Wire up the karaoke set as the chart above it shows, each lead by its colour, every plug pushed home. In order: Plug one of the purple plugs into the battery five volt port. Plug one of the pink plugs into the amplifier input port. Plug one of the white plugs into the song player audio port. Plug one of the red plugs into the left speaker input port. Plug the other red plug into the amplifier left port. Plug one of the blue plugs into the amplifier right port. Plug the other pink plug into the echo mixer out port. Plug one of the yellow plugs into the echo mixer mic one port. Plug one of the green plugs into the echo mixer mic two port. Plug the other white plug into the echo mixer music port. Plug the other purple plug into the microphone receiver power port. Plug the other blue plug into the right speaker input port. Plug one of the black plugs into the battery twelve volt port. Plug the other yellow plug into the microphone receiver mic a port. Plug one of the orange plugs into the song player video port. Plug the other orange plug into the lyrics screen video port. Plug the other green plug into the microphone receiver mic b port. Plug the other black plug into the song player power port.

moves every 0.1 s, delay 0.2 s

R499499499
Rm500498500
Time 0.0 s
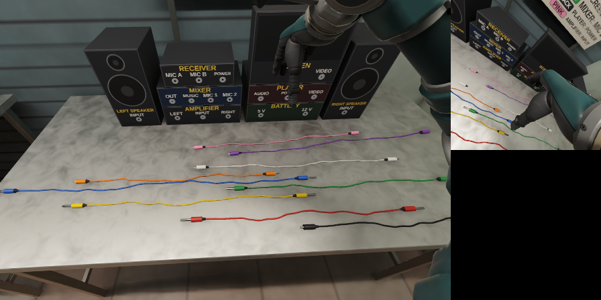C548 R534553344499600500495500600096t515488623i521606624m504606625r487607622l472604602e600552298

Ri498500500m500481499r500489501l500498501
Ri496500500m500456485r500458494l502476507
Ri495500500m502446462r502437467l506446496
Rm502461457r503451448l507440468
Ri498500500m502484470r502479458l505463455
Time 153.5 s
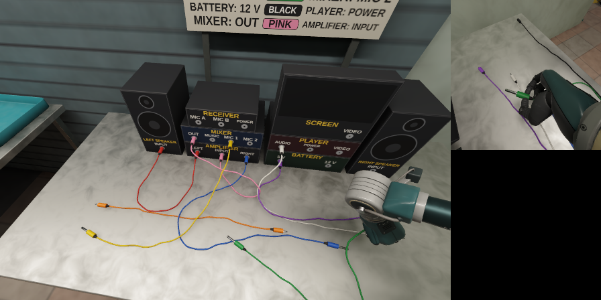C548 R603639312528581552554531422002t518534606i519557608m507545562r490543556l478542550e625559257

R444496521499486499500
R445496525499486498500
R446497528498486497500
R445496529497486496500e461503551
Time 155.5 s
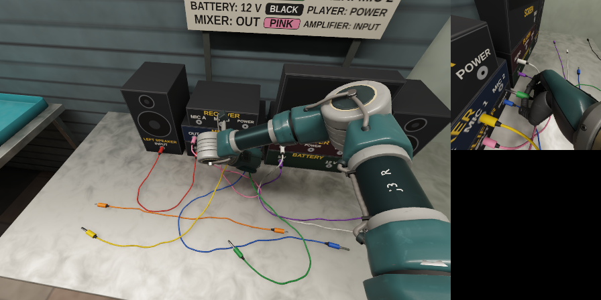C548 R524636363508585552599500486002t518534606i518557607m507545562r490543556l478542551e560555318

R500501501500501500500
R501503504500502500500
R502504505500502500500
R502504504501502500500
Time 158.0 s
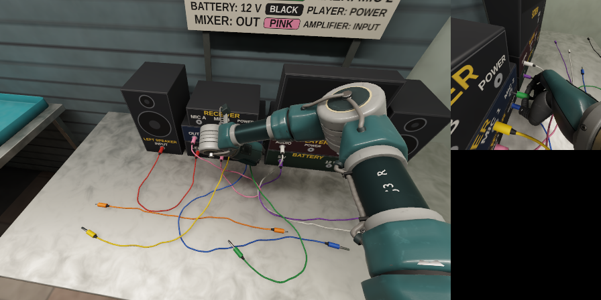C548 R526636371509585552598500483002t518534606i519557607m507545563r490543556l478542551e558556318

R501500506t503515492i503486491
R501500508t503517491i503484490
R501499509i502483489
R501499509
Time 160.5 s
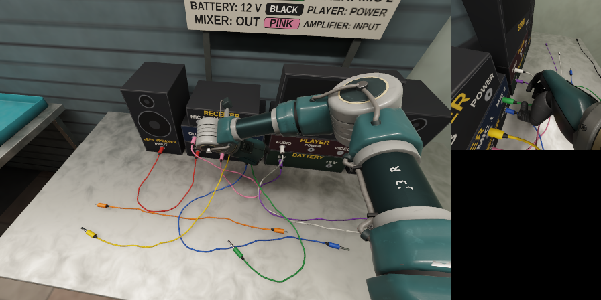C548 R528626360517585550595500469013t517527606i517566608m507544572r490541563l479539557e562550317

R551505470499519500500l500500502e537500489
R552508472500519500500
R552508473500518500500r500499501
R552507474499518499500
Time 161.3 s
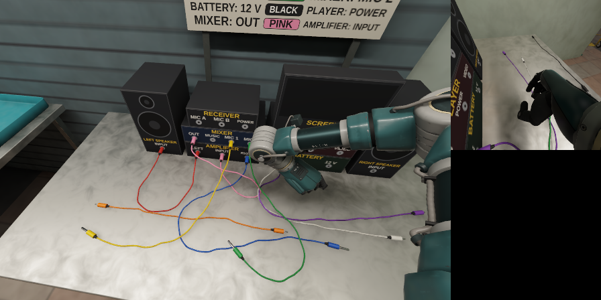C548 R573631335540585534565500424013t517527606i517566608m507544574r490540566l478539559e594550303

R553508476500518499500
R554506477500518500500
R555506477500518500500
R555507477500517499500
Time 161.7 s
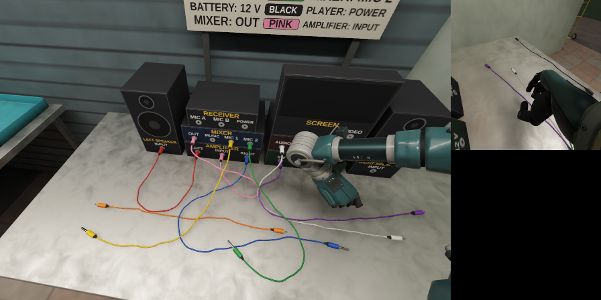C548 R597635325548585522542500409013t517527606i517566608m507544574r490540566l478539559e609552289

R555507477500517499500
R556507478500518500500
R557507478500518500500
R557508478500517499500
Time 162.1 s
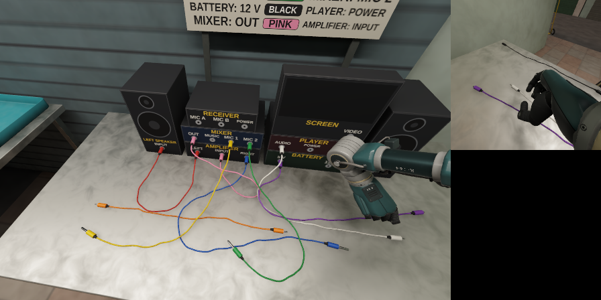C548 R621639315552585508516500401013t517527606i517566608m507544574r490540566l478539559e618554276

R553510481500517499500
R546513484500517500500
R535517488500516500500
R524520491501513499500
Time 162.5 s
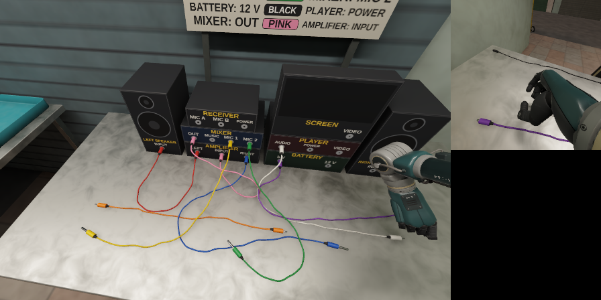C548 R645644307552585494490499401013t517527606i517566608m507544574r490540566l478539559e621557270

R511519495501509499500e494517511
R502515497500506500500e494514508
R498508498500503500500e496509506
R498502499
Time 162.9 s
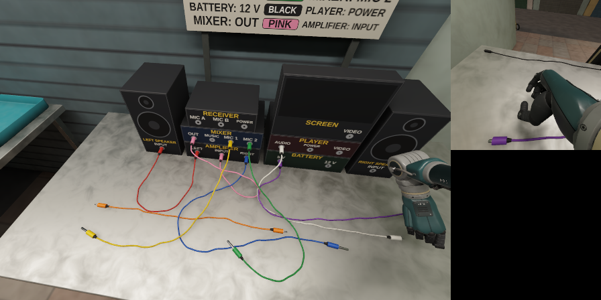C548 R651652304551585486474499403013t517527606i517566608m507544574r490540566l478539559e618563273

hold
hold
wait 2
R498497494500499500500
R496496489500497500500
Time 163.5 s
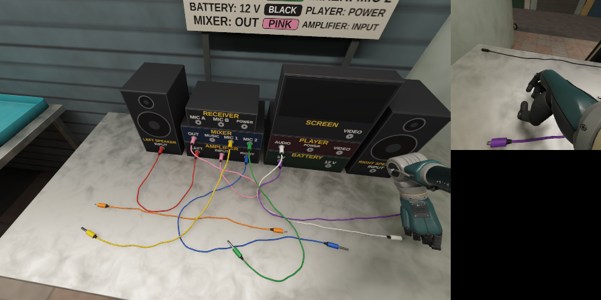C548 R651653304551585486474500403013t517527606i517566608m507544574r490540566l478539559e618563274

R495493482500494500500
R494491476500492500500
R493488466500490500500
R493486458500488500500
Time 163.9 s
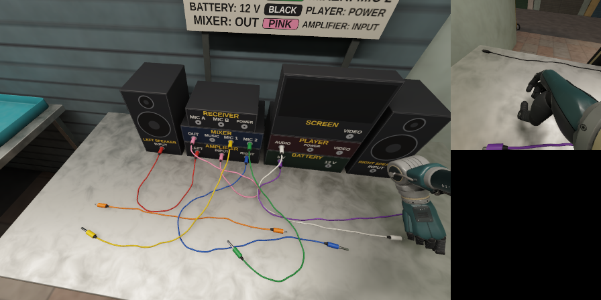C548 R650651299552585489480499402013t517527606i517566608m507544574r490540566l478539559e623560265

R493485453500486500500
R493484452500486500500
R493484457500487499500
R494486463500489499500
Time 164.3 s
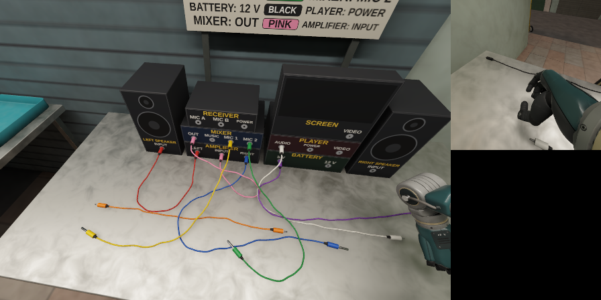C548 R647645281553585499499500400013t517527606i517566608m507544574r490540566l478539559e628557240

R495489470499491500500
R495491477499493500500
R497495487
hold
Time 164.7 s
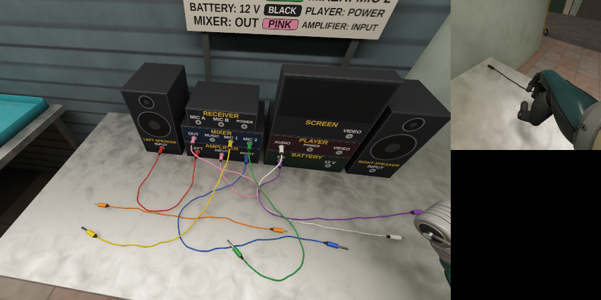C548 R645639267553585508515499401013t517527606i517566608m507544574r490540566l478539559e627555222

hold
hold
hold
B500496500
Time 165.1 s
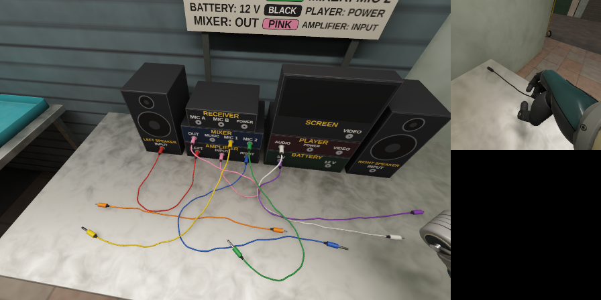C548 R645639265553585508517499401013t517527606i517566608m507544574r490540566l478539559e627555221

B501489500
B502481500
B503473500
B504466501
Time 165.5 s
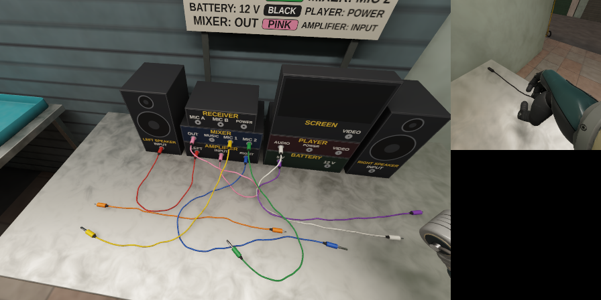C548 R646638265553584508517499401013t517527606i517566608m507544574r490540566l478539559e630555221

B504461501
B504459501
B504457500
B505456500
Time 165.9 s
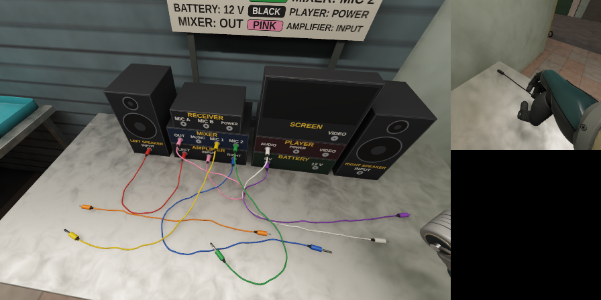C548 R645639265553585508517499401013t517527606i517566608m507544574r490540566l478539559e630555221

R498499500 B505457501
B504460501
B503464501
B503469500
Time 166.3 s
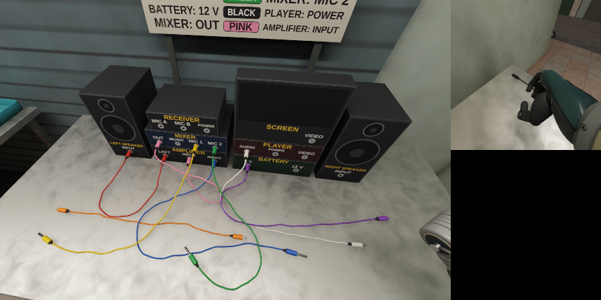C548 R645639265553585508517499401013t517527606i517566608m507544574r490540566l478539559e629555221

B503475500
B502482500
B501490500
hold
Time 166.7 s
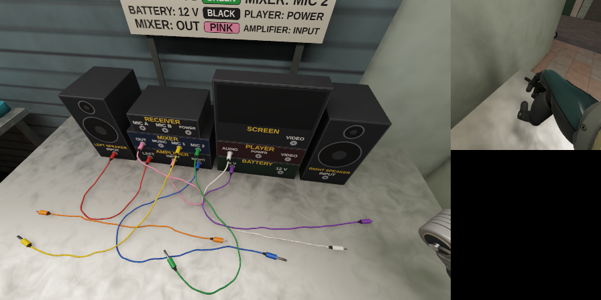C548 R644639265553585508517499401013t517527606i517566608m507544574r490540566l478539559e627555221

hold
hold
hold
hold
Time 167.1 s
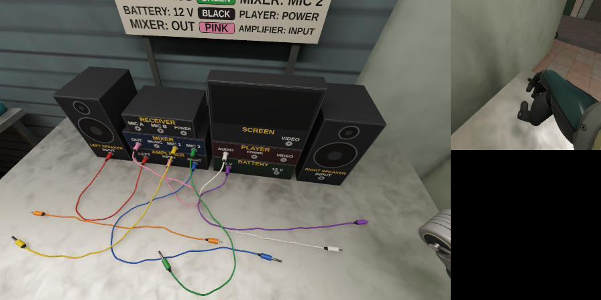C548 R644638265553584508517499401013t517527606i517566608m507544574r490540566l478539559e627555221

hold
hold
hold
hold
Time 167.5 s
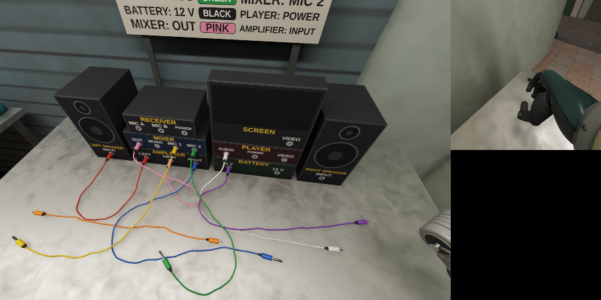C548 R645639265553585508517499401013t517527606i517566608m507544574r490540566l478539559e627555221

R499499500
R500498501501501499500
R500496502501502499500
R500495504502503499500
R501494505503504498500
R501494506503504497500
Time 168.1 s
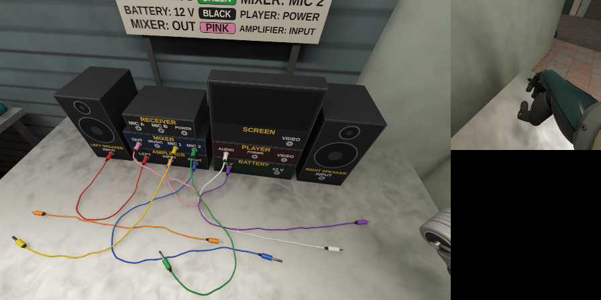C548 R645637266554584508514501401013t517527606i517566608m507544574r490540566l478539559e627555221

R500493508503505497500
R499492509504506498500
R498492510505506498500
R497492511505507497500
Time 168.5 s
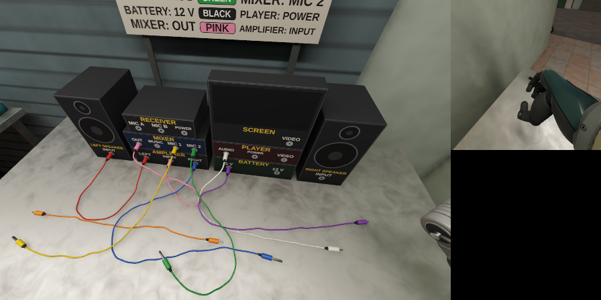C548 R646634269557581508507505400013t517527606i517566608m507544574r490540566l478539559e628555223

R496492513505508497500
R494493515506509498500
R492494515506509499500
R490495515506510499500
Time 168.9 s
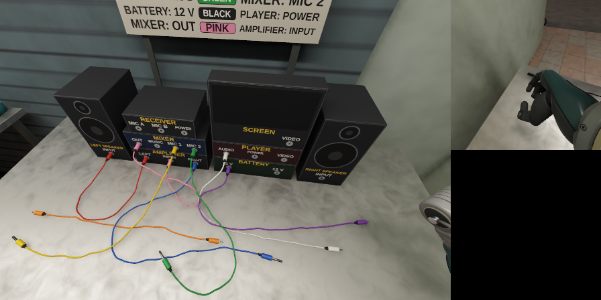C548 R645631275561579508495514401013t517527606i517566608m507544574r490540566l478539559e628556227

R488497515506510499500
R485498516506511500500
R483499516507512501500
R481501514507513502500
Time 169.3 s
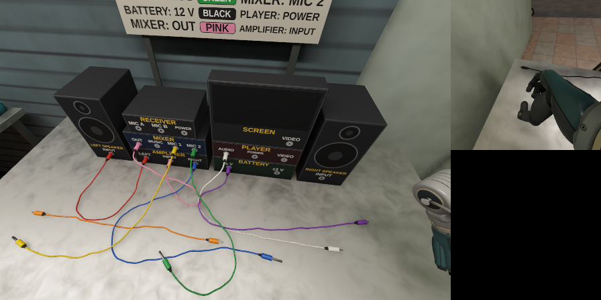C548 R640630282563577505480522405013t517527606i517566608m507544574r490540566l478539559e628556233

R479502512506514503500e500497516
R477503512505514503500e500498516
R476504511505515504500e500501514
R476504509504516505500e499502511
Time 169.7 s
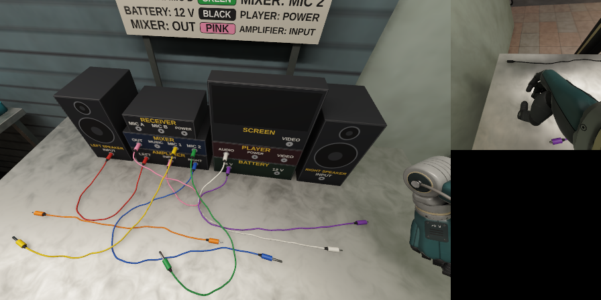C548 R631631288561579499460530413013t517527606i517566608m507544574r490540566l478539559e628556240

R475503507503517506500e499501510
R475503505502518506500e499501509
R476503503502519506500e499501506
R477502501501519506500e499501503
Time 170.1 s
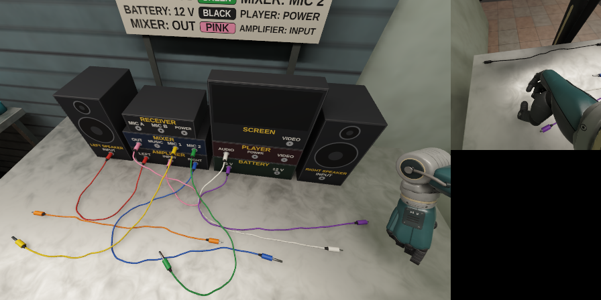C548 R620633291553584488437529428013t517527606i517566608m507544574r490540566l478539559e628556245

R479501500500519506500e499500502
R480500499500520507500e500500500
R483498498499520507500e500500497
R485496497498519506500e501500495
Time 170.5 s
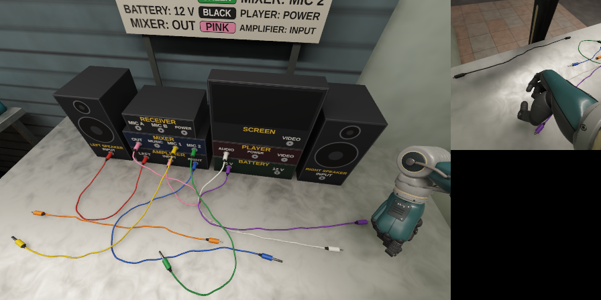C548 R611633291539588475417523450013t517527606i517566608m507544574r490540566l478539559e628556246

R487495497498519506500e501499494
R490494497497519506500e501499492
R493493496497518505500e501499491
R494493495497517505500e501498490
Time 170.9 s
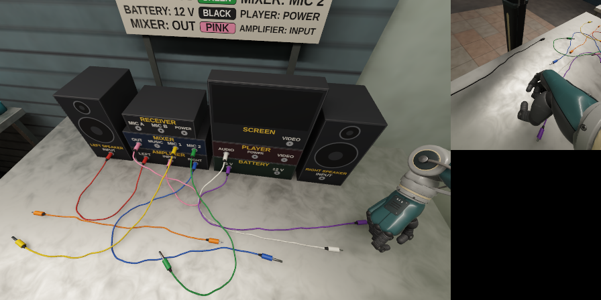C548 R605632290522590462404513475013t517527606i517566608m507544574r490540566l478539559e628556243

R496492495497517505500
R498491495496516504500
R499491496496514504500
R500491496497513503500e490576471
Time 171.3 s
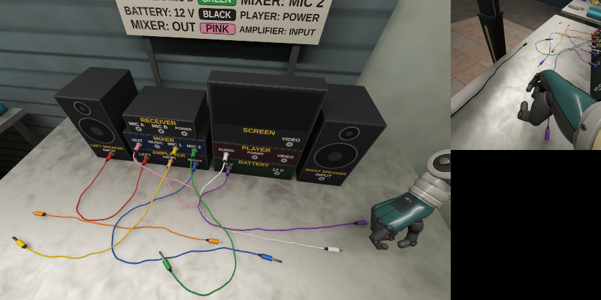C548 R603629288505589454400506500013t517527606i517566608m507544574r490540566l478539559e628556238

R501491496497512503500e493563472
R496493497497512505500e492562478
R492491500496512506500e493549486
R490492502496511506500e494534492
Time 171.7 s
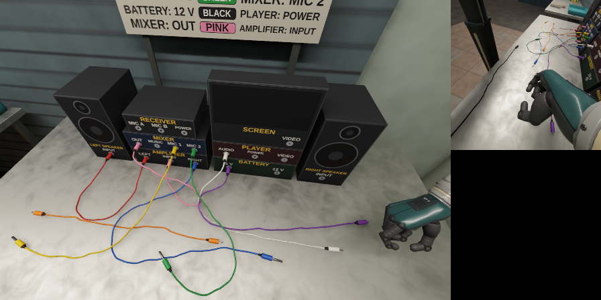C548 R606625285497587451401505514013t517527606i517566608m507544574r490540566l478539559e628563230

R494494501497509504500e496520495
R499495500499505502500e499503496
R501497498499503500500e501497500
R500498499
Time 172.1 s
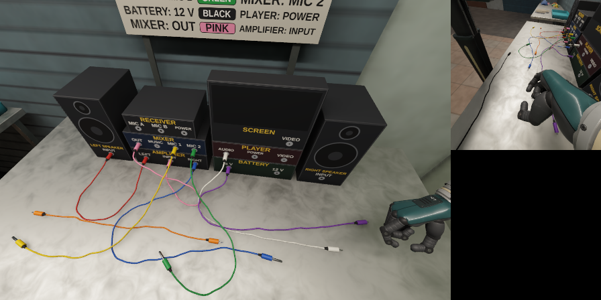C548 R604623286485585449404499526013t517527606i517566608m507544574r490540566l478539559e626572227

hold
hold
hold
R500505506e503488510
R501510515500500501500e505476522
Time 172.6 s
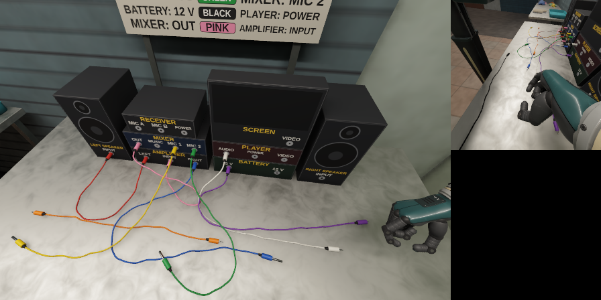C548 R604622286485585449404500528013t517527606i517566608m507544574r490540566l478539559e626571227

R503515524e505463539
R504519530e501458553
R504523535e494464564
R504526539e487481568
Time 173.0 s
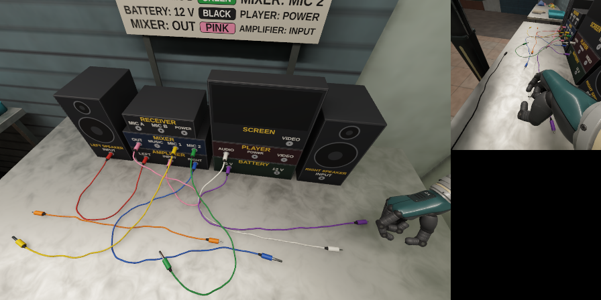C548 R605627294484584448404499528013t517527606i517566608m507544574r490540566l478539559e628557243

R505528542e481499566
R504530543
R502530534
R500529520502500499500e486535523
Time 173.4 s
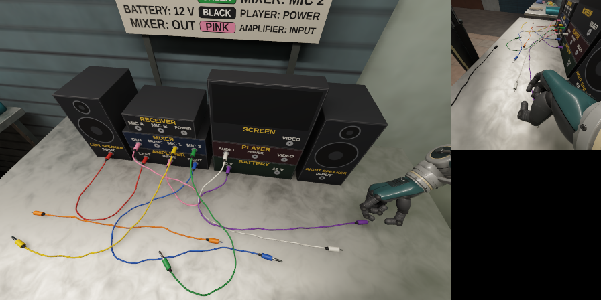C548 R608639311484584448404499528013t517527606i517566608m507544574r490540566l478539559e620554272

R500523507e494532505
R502516498
R500508499
hold
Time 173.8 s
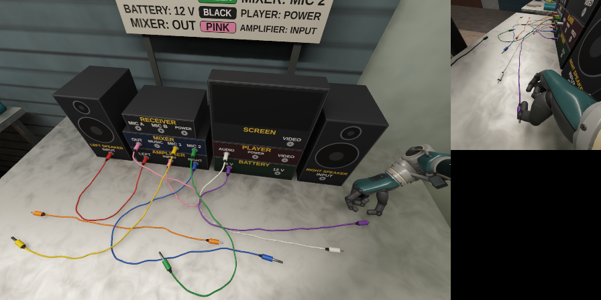C548 R608651319485584449404499527013t517527606i517566608m507544574r490540566l478539559e616565278

R499499499500500500500
R499499498
hold
R499497499500502500500
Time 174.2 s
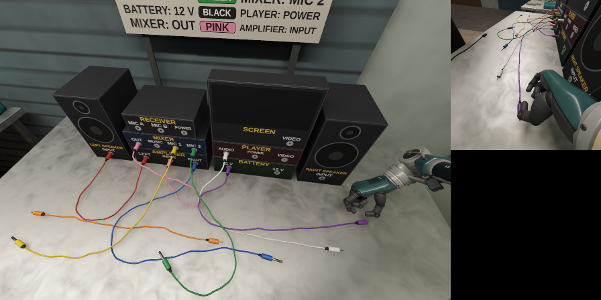C548 R608653319485585449404499528013t517527606i517566608m507544574r490540566l478539559e615566279

R499494499500504500500
R499491498500506500500e506499488
R500488497500509500500
R500485497500513500500
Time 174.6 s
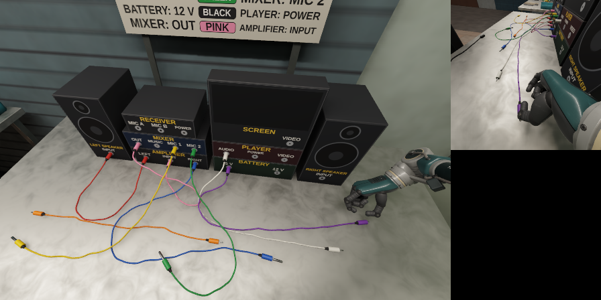C548 R608651319482585450406499533013t517527606i517566608m507544574r490540566l478539559e617565276

R499481498500516500500
R499480497500517500500
R500481497500516500500
R500483497500513500500
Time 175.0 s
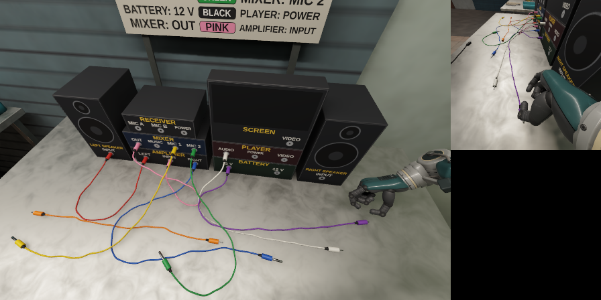C548 R608644319471584455415499553013t517527606i517566608m507544574r490540566l478539559e623561265

R500486498500511500500
R500492498501507500500
hold
R499499499500500500500
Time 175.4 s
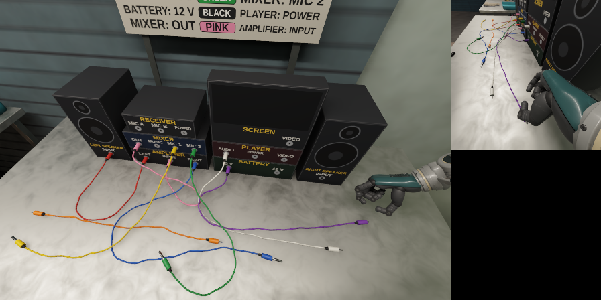C548 R609638318464585460425499566013t517527606i517566608m507544574r490540566l478539559e626558256

hold
hold
B497504493
B489511477
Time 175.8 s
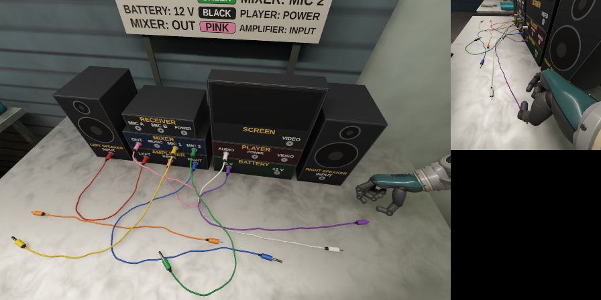C548 R609638318464585460425499566013t517527606i517566608m507544574r490540566l478539559e626558256

B481519459
B475525447
B475526446
B479521455
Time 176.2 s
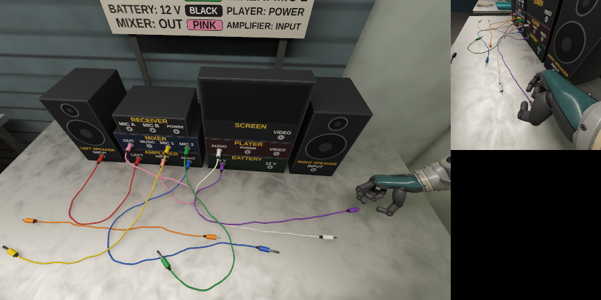C548 R608638318464585460424499566013t517527606i517566608m507544574r490540566l478539559e625558254

B487513472
hold
hold
hold
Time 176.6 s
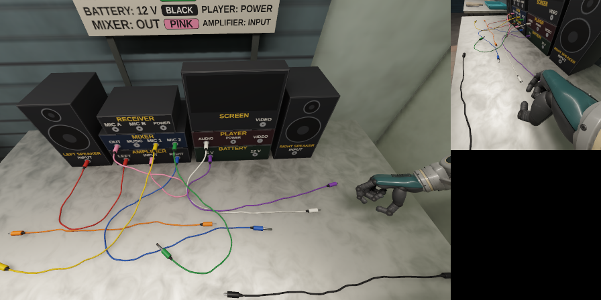C548 R609638319464585461425499566013t517527606i517566608m507544574r490540566l478539559e626559258

hold
hold
hold
hold
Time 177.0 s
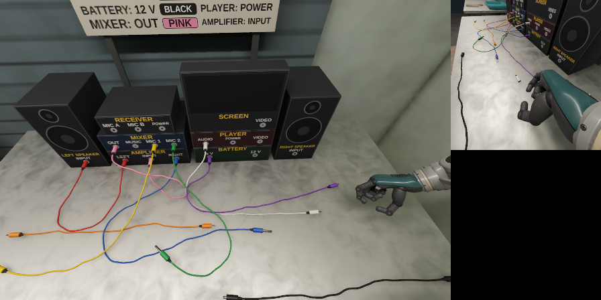C548 R609638318464584460425499566013t517527606i517566608m507544574r490540566l478539559e625558256

hold
hold
hold
R497499499501498500500
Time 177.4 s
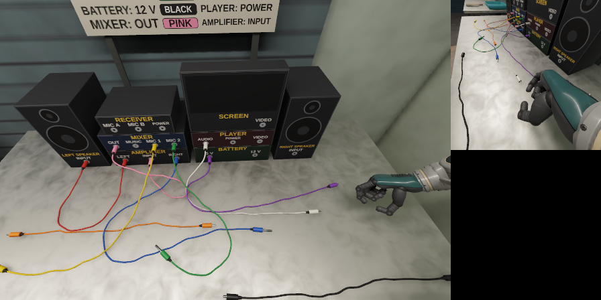C548 R609638318464585460425499566013t517527606i517566608m507544574r490540566l478539559e626558256

R495499500503495500500
R493499502505493499500
R491499502506491499500
R489498503508488499500
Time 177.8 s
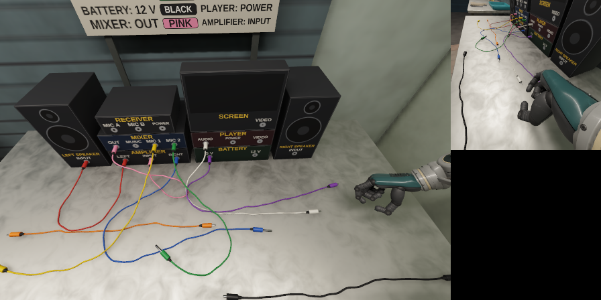C548 R607638319467586461421497561013t517527606i517566608m507544574r490540566l478539559e625558257

R488499504510485500500e497506507
R486499505511483500500e497507508
R484500506512480500500e496508509
R481499508514478500500
